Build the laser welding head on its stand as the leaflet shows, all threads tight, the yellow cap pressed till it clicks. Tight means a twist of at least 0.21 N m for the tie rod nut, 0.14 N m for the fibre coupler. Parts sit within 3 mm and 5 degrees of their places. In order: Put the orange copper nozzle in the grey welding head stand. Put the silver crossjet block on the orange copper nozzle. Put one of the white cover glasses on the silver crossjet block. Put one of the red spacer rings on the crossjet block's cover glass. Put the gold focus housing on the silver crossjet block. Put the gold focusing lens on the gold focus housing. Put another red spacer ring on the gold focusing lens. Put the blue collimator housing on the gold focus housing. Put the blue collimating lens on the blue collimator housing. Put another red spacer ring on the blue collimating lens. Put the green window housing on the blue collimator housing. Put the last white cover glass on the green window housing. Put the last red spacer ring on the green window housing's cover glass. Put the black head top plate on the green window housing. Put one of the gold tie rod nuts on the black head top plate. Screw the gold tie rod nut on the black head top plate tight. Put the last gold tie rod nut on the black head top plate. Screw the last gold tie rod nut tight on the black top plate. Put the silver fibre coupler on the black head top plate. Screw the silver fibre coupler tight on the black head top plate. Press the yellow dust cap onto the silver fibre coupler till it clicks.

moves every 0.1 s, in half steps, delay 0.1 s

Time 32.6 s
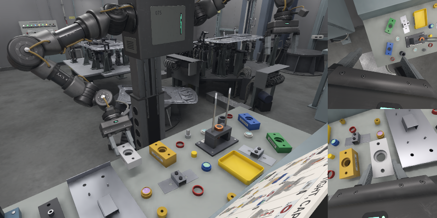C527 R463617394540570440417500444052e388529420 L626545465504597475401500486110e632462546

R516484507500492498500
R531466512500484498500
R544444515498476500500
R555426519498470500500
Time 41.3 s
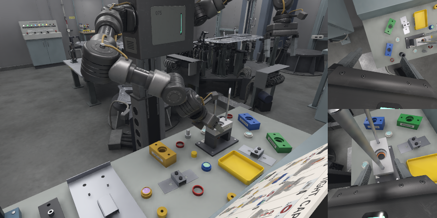C527 R550608421559570542558500418066e455532397 L624549464504596473401500485103e633464544

R452470455500516500500 L465590470487492499463e496540433
R452484447500524500500 L465594469485490497500e491544426
R446492438500532502500 L462598467485490497500
R439494435500536502500 L461600467485490497500
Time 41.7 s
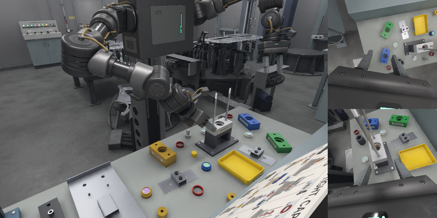C527 R540601411563569535549500413066e441527396 L617567458508593465402500479052e635475536

R437492431500538500500 L462598467485490497500
R436494430500538500500 L462598467485490497500
R438494429500538500500 L464596465485490495500e474590426
R436494428500538502500 L464596465485490495500e469598429
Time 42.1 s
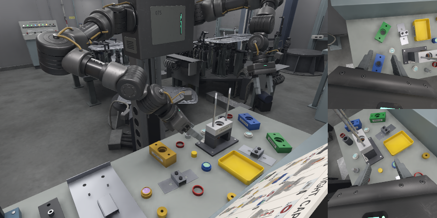C527 R526599396570570517523500403066e424525399 L609587450513589456404500472052e634490524

R436492428498538502500 L464596465485490495500e461596429
R436490428498538500500 L462596467485492495500e453588430
R438492427500538500500 L465590470485492495500e446582436
R438494427500538500500 L470582474487492495500
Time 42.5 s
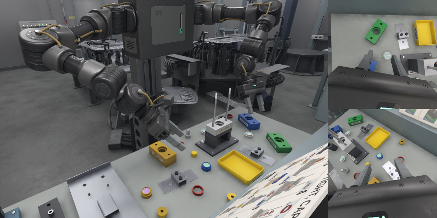C527 R513597381571570497496500400066e411523403 L601607443519584449406500465052e630511514

R439496433500536502500 L477564478491494496500
R445496440500532502500 L487546484493496497500
R457494452500526500500 L496526493
R469496468500520500500 L502512500
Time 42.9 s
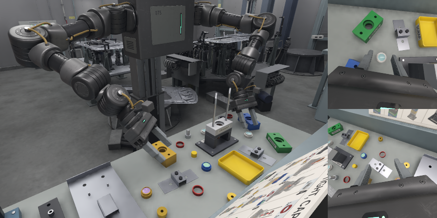C527 R500596366568571479470500404066e403521407 L596620438524579444408500460052e623523507

R485498485
R495500495
hold
hold
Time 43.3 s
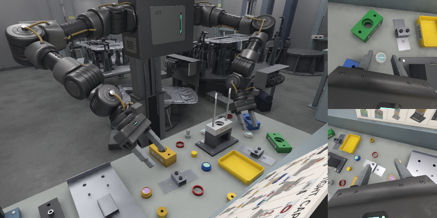C527 R495595361566571473462500407066e401521408 L595621437525579444408500460052e623525507

hold
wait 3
R505500505
hold
R505500503
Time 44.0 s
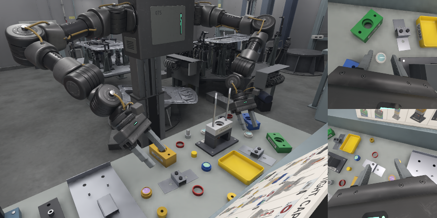C527 R495595361566571473462500407066e401521408 L595621437525579444408500460052e623524507

hold
hold
L504516497e485520489
L505526495e487538497
L505532497
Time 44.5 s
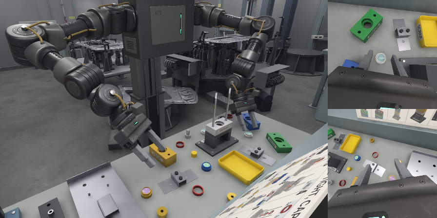C527 R495595361566571473462500407066e401521408 L596623437525579444408500460052e623526508

L506528499
L502520502
L500510502
hold
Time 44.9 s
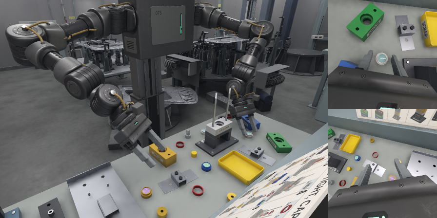C527 R495595361566571473462500407066e401521408 L596627436525579444408500460052e622531509

hold
L504502501498500500467
hold
L503504504
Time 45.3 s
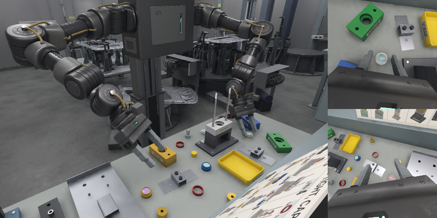C527 R495595361566571473462500407066e401521408 L596627436525579443408500460052e622531509

hold
hold
hold
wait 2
L500486502
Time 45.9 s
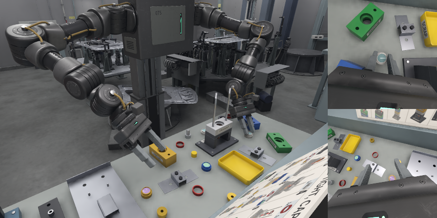C527 R495595361566571473462500407066e401521408 L596627437525578443408500460028e622531509

L496470503
L489460508
L481460514500502500500
L477468515
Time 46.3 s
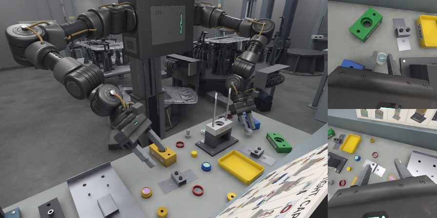C527 R495595361566571473462500407066e401521408 L595622437525578443408500460028e624528509

L482480512
L491492506
L498500502
hold
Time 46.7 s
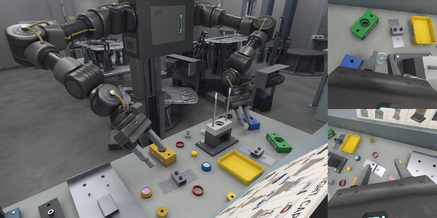C527 R495595361566571473462500407066e401521408 L590616439524578443408500461028e624526509

hold
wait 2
L503506504
hold
hold
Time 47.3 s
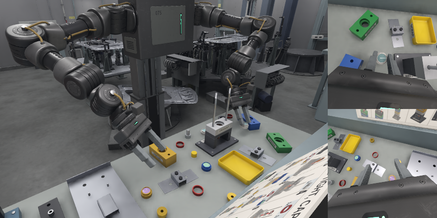C527 R495595361566571473462500407066e401521408 L590616439524578443408500461028e624526509

hold
L488490509500502500500
L469478517
L446464526500504500500e459480451
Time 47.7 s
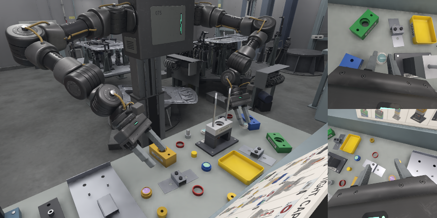C527 R495595361566571473462500407066e401521408 L589616440524578443408500461028e624526509

L429454531502506500500
L421448533502506500500
L418448527500504500500e403454408
L418452517500504500500e372420396
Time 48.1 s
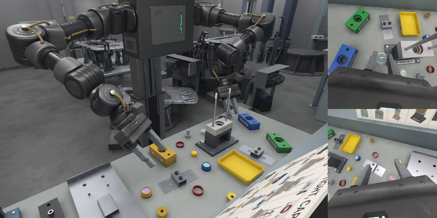C527 R495595361566571473462500407066e401521408 L575606446521579442406500465028e618521501

L423458504502504498500e363414402
L436470489502504498500e390446431
L451484471500504500500e426478458
L469498449
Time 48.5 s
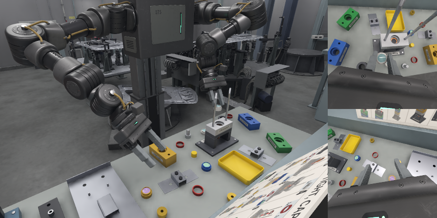C527 R495595361566571473462500407066e401520408 L559597447520579442405501468028e599507486

L483504430
L501512424500502500500e484528493
L514516430e493528497
L519520445
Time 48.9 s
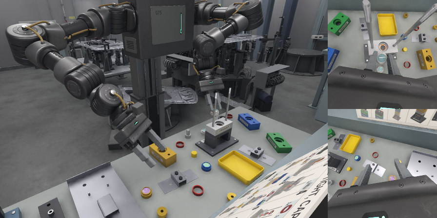C527 R495595361565571473462500407066e401521408 L554598432519579442405501469028e596511485

L518518459
L512512479
L507506494
hold
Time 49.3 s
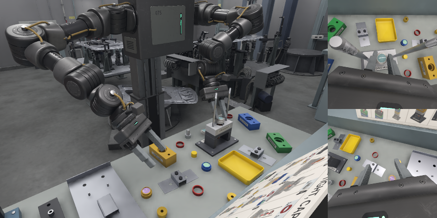C527 R495595361565571473462500407066e401521408 L557600424519579441405500470028e597512485

hold
hold
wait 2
L502500502
hold
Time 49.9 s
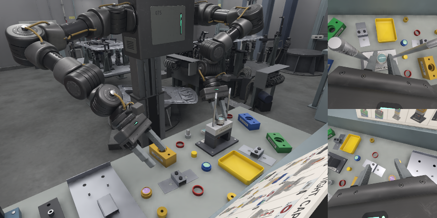C527 R495595361566571473462500407066e401521408 L557600424519579441405500470028e597513485

L502500502
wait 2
L502506502
L502510502
L502514502
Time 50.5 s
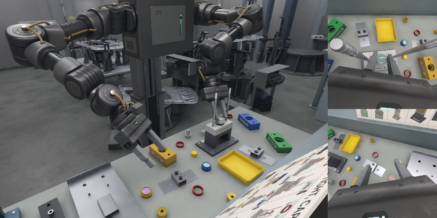C527 R495595361566571473462500407066e401521408 L557600424519579441405500470028e597513485

L502514500
L500514500
L502514502
hold
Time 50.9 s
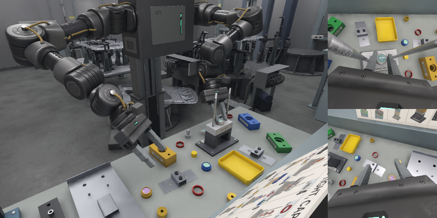C527 R495595361566571473462500407066e401521408 L557603424519579441405500470028e597515485

hold
hold
L502502502500500500515
L502502502500500500509
hold
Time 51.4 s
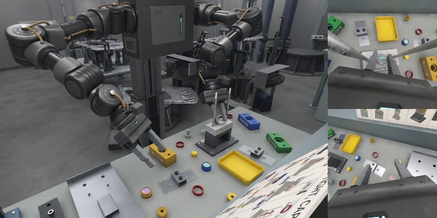C527 R495595361566571473462500407066e401521408 L557604424519579441405500470028e597515485

hold
L505504503500500500500
hold
hold
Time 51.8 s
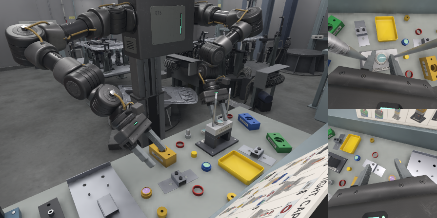C527 R495595361566571473462500407066e401521408 L557604424519579441405500470037e597515485

hold
hold
R517516503501506504490 L497486515
R535534503502512508500 L492468532
R556552503504518511500e558522474 L492460549
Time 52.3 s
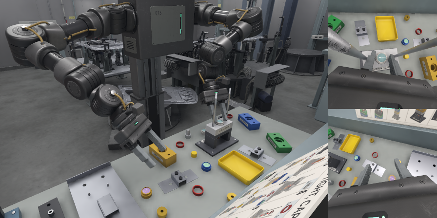C527 R497597361564572472460500408063e405522406 L556602426519579441405500470037e598513485

R566564503507522515500 L494464558
R576570503510524516500 L511472561498498500500
R577574504510526516500 L533484559498496498500e484464491
R577572504510526516500 L561496559498494498500e500458500
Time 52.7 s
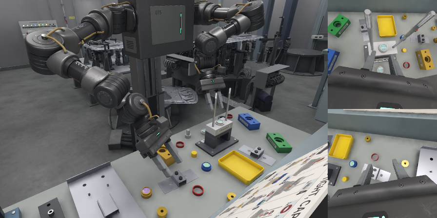C527 R509609361553578468448500415056e420527401 L555595436518578441405500470037e598509486

R570566504511524514500 L582504562498494498500e526472515
R558548502508518511500 L597506562496494499500
R544532505506512509500 L602508558496492499500e567514547
R525516503 L605508552496492499500
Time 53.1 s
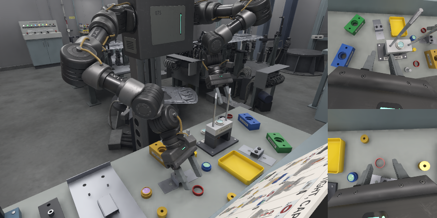C527 R523622361540585466435501424056e442535398 L570594449522577439406500466037e608504492

R511506502500502502500 L609506545497492496500
R500502502 L613506534497492496500
L618508526496494499500
L621508522496494499500e572518620
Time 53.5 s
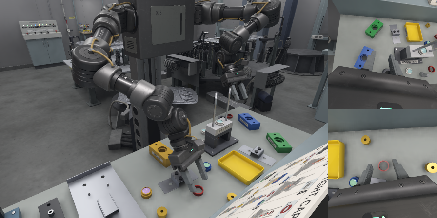C527 R526624361537587466433500426056e448536398 L592595458527574439408501460037e629508513

R503500504 L622506517496494499500e550510604
L611508512494496499500e530506584
L595508507494496499500
L574506501
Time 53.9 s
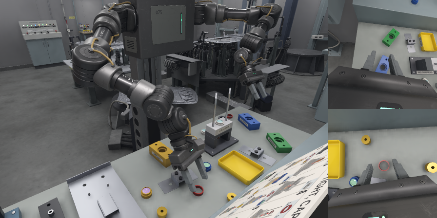C527 R526624362537587466433500426056e448536398 L616595462531572438410501455037e643512543

L553506499498498500500
L531506502
hold
L505502503
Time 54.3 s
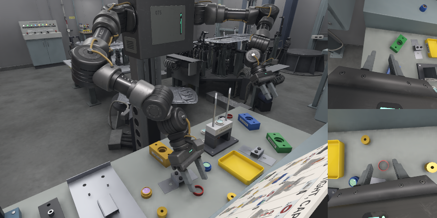C527 R526624361537586466433500426056e447536398 L627596462532571438411500454037e645513552

hold
L502504502
hold
hold
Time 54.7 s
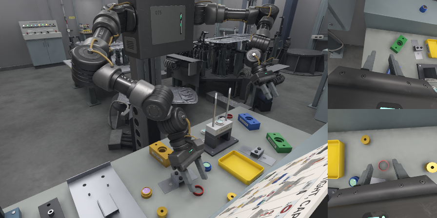C527 R526624362537586466433500426056e448536398 L628595462532571437411500454037e645513552

hold
L502506502
hold
L503506504
L503506504
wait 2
R504514499
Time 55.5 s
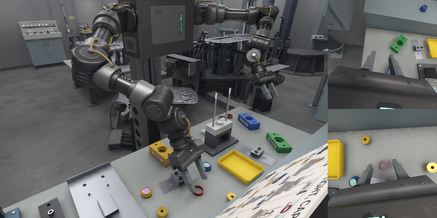C527 R526624362537586466433500426056e448536398 L628596462532571437411500454037e645513552

R507526496
R506530499
R504526499
R502518500
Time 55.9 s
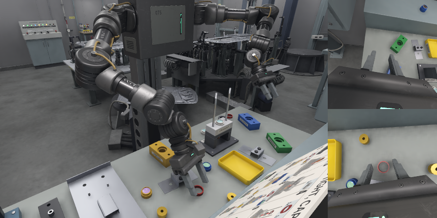C527 R527628361537587466433500426056e449538399 L628596462532571437411500454037e645513552

R502508502
hold
R502502502500502500470
R502502502
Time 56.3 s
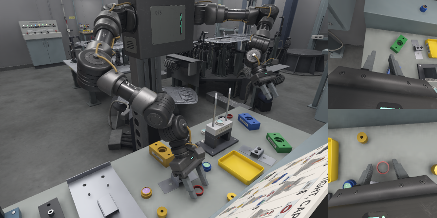C527 R527630361537586466433500426056e450540400 L628596462532571437411500454037e645513552

hold
hold
hold
hold
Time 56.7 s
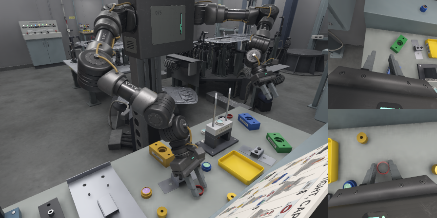C527 R527631361537586466432500426035e450540400 L628596462532571437411500454037e645513552

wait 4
R500500502
hold
hold
R500502502
hold
R500498502
R503484505
R504470509
